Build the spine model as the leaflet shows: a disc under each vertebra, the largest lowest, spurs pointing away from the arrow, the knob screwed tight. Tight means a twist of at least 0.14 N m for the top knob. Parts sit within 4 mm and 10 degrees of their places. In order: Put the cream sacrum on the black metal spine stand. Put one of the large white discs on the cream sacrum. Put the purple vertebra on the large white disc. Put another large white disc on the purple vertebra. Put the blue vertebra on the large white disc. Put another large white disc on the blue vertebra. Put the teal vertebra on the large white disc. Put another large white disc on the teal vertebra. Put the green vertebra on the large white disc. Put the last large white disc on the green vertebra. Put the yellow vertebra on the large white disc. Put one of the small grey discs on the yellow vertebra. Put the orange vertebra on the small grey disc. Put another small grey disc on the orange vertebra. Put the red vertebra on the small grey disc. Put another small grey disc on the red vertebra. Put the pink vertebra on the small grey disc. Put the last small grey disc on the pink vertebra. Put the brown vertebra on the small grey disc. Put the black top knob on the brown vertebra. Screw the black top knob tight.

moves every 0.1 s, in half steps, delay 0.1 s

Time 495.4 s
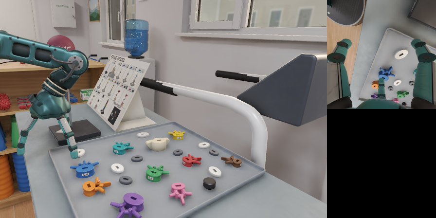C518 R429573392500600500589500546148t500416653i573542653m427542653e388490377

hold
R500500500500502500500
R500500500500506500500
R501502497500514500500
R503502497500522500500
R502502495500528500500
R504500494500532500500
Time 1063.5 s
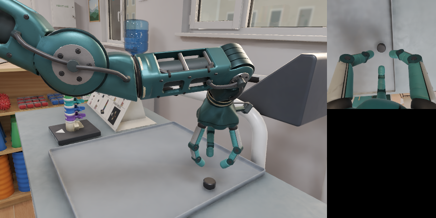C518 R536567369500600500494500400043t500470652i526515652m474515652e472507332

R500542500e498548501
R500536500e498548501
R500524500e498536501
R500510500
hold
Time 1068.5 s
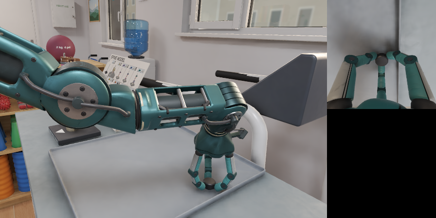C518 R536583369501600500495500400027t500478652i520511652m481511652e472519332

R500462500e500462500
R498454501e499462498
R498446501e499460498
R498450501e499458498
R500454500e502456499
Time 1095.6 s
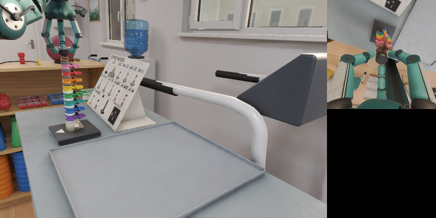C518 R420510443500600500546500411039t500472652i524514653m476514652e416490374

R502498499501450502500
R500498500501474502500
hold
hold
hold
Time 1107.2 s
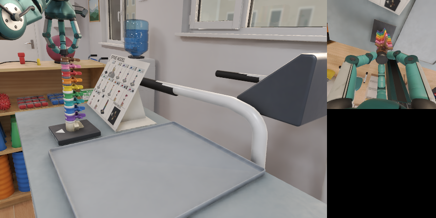C518 R420510443499600500540501408030t500477653i521512652m480512653e416490374

Rt500499500i501501500m499500500
Rt500498500i502501500m499501500
Rt500497500i502501500m498501500
Rt500497500i503502500m497502500
Rt500495500i503502500m496502500
Rt500497499i502501500
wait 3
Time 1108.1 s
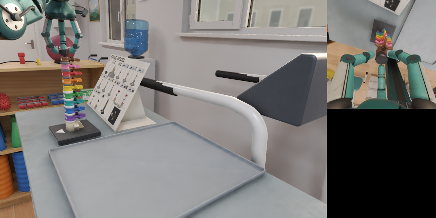C518 R420510443499600500540501408039t500472652i524514652m476514653e416490374

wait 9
R500500500500490500500
R500500500500472500500
R500500500500458500500
R500498500500452500500
R500498500500452500500
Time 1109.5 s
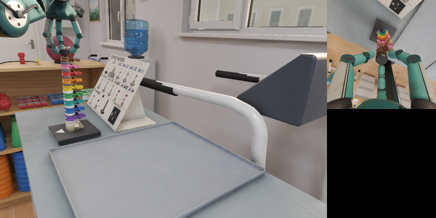C518 R420510443499600500559501419039t500472652i524514652m476514653e417489374

R502500499500452500500
R500500500501464502500
R500500500501482502500
hold
hold
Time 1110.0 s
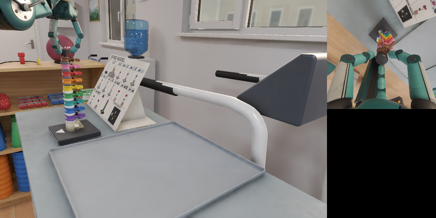C518 R420510443499600500581501441039t500472652i524514652m476514653e420485377

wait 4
Rt500504500i496498500m505497499
R499500498
Rt500504500i496498500m505497500
Rt500504500i496498500m504498500
Rt500504500i496498500m504498500
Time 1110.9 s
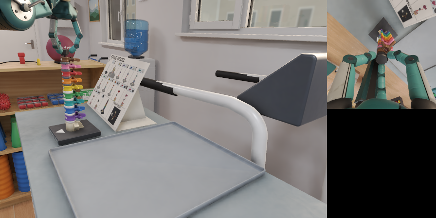C518 R420510442499600500580501441030t500477652i521512653m480511653e420485377

Rt500504500i501500500m501500500
Rt500502499i496498498m504498498
Rt500503498i494496497m506496497
Rt500502499i495497498m505497498
Rt500502499
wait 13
R500500500500504500500
R500500500500508500500
R500500500500512500500
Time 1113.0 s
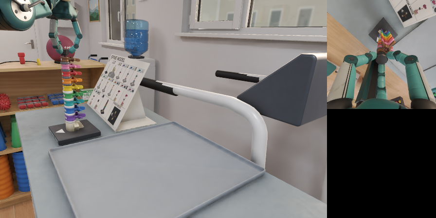C518 R420510443499600500579501439028t500478652i520512652m481511652e420485377

R500500500500512500500
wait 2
Ri497498499m503498499
Rt500501500i499499500m501499500
Rt500499500i501500500m499500500
Rt500498500i501501500m499501500
Rt500498500i502501500m498501500
Rt500497500i502501500m498501500
Rt500497500i503502500m497502500
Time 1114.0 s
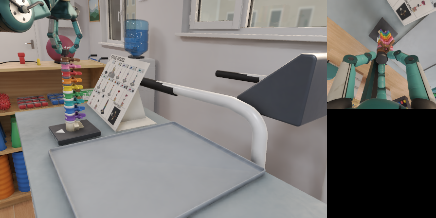C518 R420510443499600500576501434031t500476652i522512653m480512653e419486376

Rt500497500i502501500m496502500
hold
hold
hold
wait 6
R500500500499494498500
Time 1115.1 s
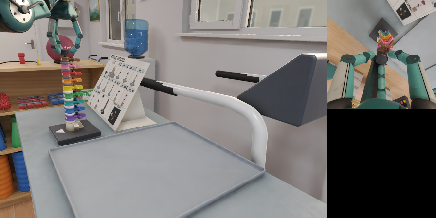C518 R420510443499600500576501434039t500472652i524514653m476514653e419486376

R500500500499486498500
R500502500500478500500
R500502500500470500500
R500502500500468500500
R500502500499470498500
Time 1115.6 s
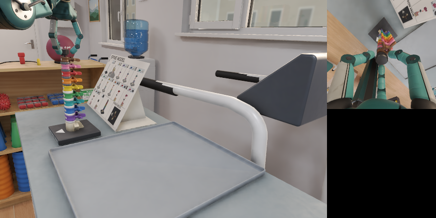C518 R420510443499600500585501447039t500472652i524514653m476514653e420484377

R500502500500474500500
R500500500500480500500
hold
hold
R500500500500500500500
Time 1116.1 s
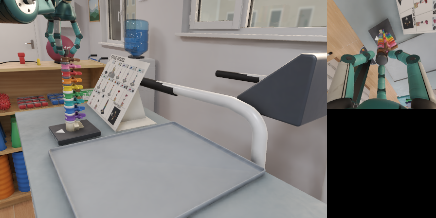C518 R420510443500600500594500465039t500472652i524514653m476514653e421481379

hold
Rt500503500i497498500m503498500
Rt500505500i495497500m505497500
Rt500505500
Rt500505500i495497500m505497500
Rt500505500i499500499m505497499
Rt500501500i497498499m503498499
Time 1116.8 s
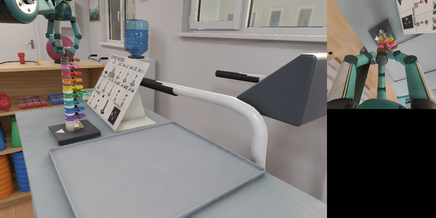C518 R420510443500600500594500465029t500478653i520512653m480511653e421481379

Rt500504498i493496497m507496497
Rt500503498i494496497m505497497
hold
R500500500500504500500i495497498
R499500498500510500500
R499500498500518500500
R500500500500526500500
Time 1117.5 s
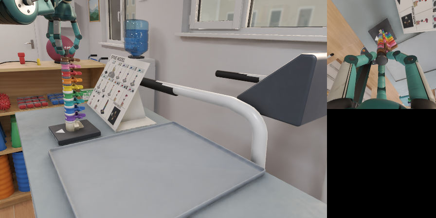C518 R420511443500600500592500460028t500478652i520511653m481511652e421482379

R500500500500530500500
R499500498500530500500
R500500500500530500500
R500500500500532500500
R500500500500532500500
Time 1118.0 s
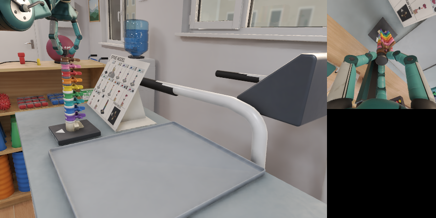C518 R420511443500600500578500437028t500478652i520511653m481511652e419485377

R499500498500530500500
R500500500499530498500
R500498500499530498500
R499498498500530500500
R499500498500530500500
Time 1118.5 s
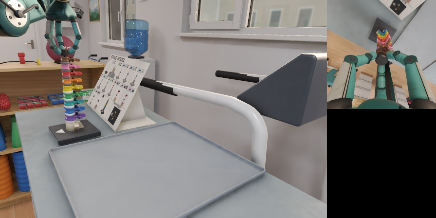C518 R420511443500600499559499419028t500478652i519511653m481511652e417488375

R500498500500532500500
R500498500500532500500
R499500498502530499500
R499500498502530499500
R500498500500530500500
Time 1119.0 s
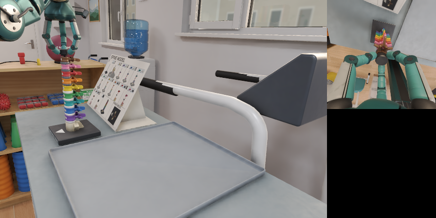C518 R420511443500600500532500405028t500478652i520511653m481511652e415491373

R500498500500530500500m504498499
R500498500500522500500
R500500500499514498500
hold
R500500500500502500500
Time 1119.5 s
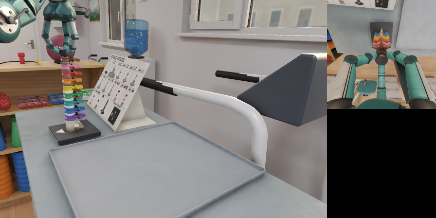C518 R420511443500600500512500401028t500478652i519511653m481511653e413492373

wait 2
Rt500502499i498498499m502499499
Rt500500501i500500501m501500500
Rt500499500i501501500m499500500
Rt500498500i501501500m498501500
Rt500497499i502501499
Rt500497500i503502500m497502500
Rt500497500m497502500
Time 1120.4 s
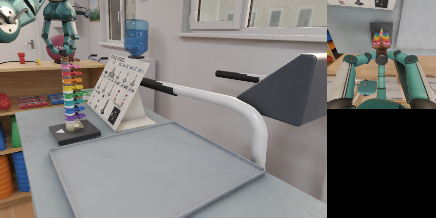C518 R420511443500600500512500401032t500476652i521512653m479512653e413492373

Ri502501500
hold
hold
R499500498500496500500
R500500500500488500500
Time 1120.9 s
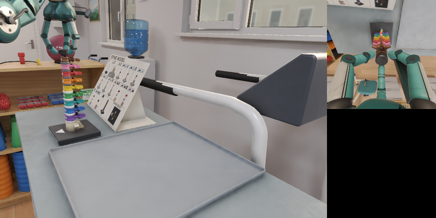C518 R420511443500600500512500401038t500473652i524514653m476514653e413492373

R502498499500480500500
R502498499500470500500
R500500500500464500500
R500500500500464500500
R500500500500464500500
